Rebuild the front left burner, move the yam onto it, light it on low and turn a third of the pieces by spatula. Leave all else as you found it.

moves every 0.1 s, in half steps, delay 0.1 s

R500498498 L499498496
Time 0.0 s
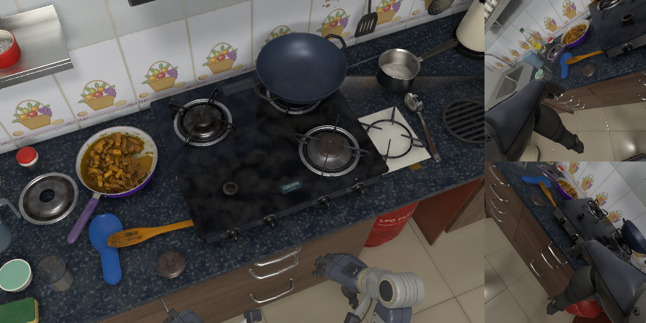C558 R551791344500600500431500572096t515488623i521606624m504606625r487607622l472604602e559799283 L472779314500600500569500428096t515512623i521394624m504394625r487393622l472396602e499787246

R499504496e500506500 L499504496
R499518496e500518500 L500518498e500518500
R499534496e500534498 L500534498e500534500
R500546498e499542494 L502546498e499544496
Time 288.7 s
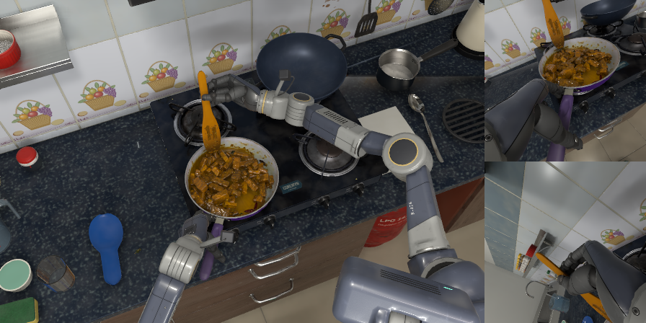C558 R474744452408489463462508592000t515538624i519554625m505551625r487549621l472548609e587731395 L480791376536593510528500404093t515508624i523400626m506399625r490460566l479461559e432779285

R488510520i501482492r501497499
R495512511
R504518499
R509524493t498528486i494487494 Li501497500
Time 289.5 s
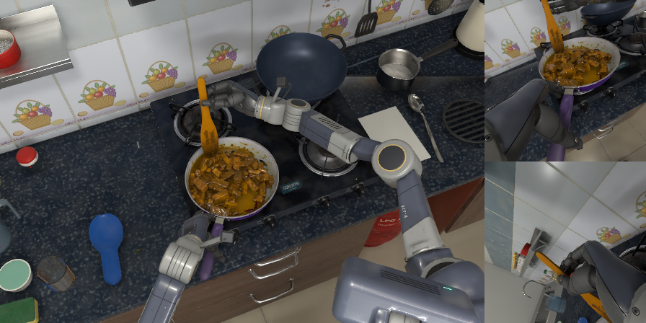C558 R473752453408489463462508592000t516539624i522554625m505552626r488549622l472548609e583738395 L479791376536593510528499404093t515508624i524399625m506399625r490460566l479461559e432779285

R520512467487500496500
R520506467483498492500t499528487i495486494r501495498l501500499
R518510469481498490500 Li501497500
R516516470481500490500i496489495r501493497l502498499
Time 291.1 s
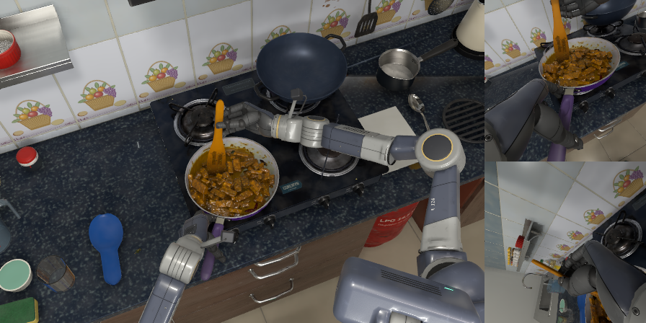C558 R482753438407489465463529588000t513536624i520551624m503553625r487553623l473550609e603726394 L480791376536593510528500404093t515508624i524399625m506399625r490460566l479461559e432779285

R498522512
R512512482i499489495l499500500
R520506465 Li501494499
R519504463
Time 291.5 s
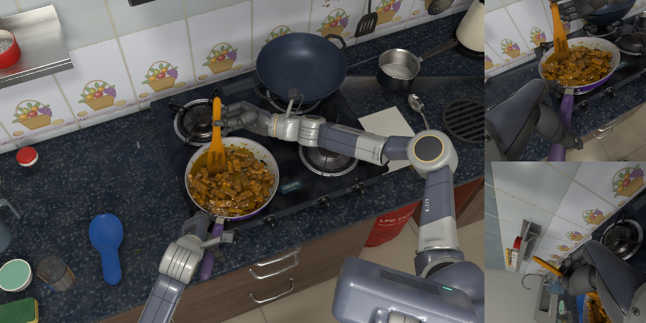C558 R482755439407489465463528588000t515537624i520551624m503553625r488553622l474550609e602729395 L480791376536593510527499404094t515508624i524399624m506399625r490460566l479461559e432779285

R515502464 Li501495500
R514496466
R512490466i501491496r501490495l498497499
R512482468t505531485i501493497l498496499 Li502496499
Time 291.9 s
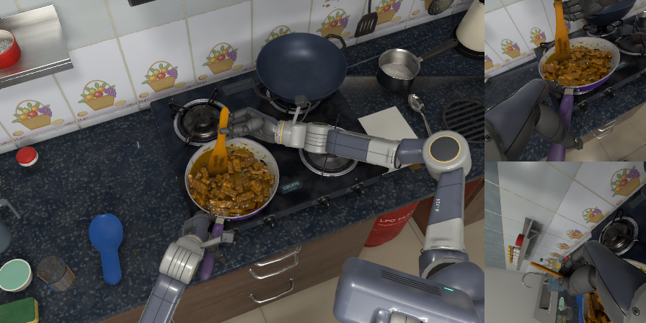C558 R485754434407490465463528589001t513536624i519550624m503553626r487554623l473553610e607729394 L480791376536593510527500404094t515508624i523398625m506399625r490460566l479461559e432779285

R509474479
R503468494
R498462502
R493456507 Li502496499
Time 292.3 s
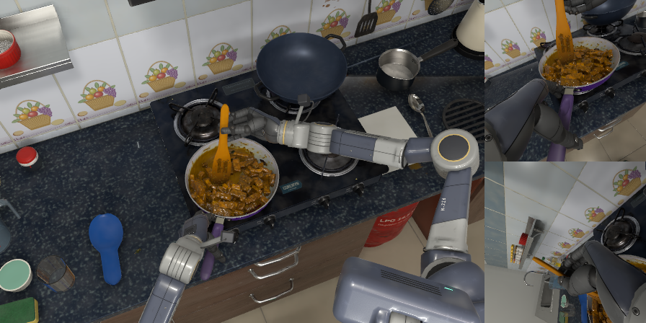C558 R486748431407489465463529588000t514537624i521552625m503553626r487553622l472550609e610725393 L480791376536593510528499404094t515508624i524398625m506399625r490460566l479461559e432779285

R484456514500496500500t504528487i499489495l498499500
R471460522504492503500t502526488i498484493l501499500
R465470523507490505500
R466484519506490503500i498482492 Li502498500
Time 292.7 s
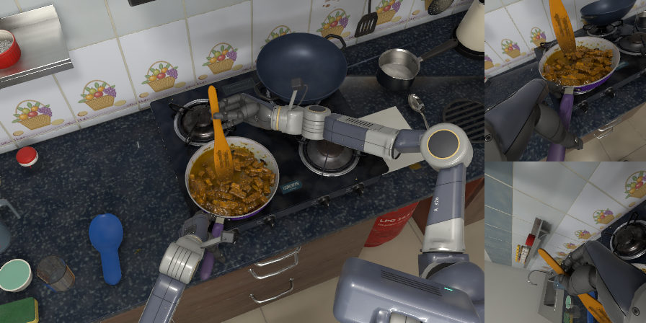C558 R481739434409489460459527587000t517540623i521556626m503552625r488548620l472548609e602717391 L480791376536593510528499404094t515508624i524397625m506399625r490460566l479461559e432779285

R479492513506492501500 Li501498500
Rt500525488i501480491r501497499
Li501498499
R504498498i503479490r501499500
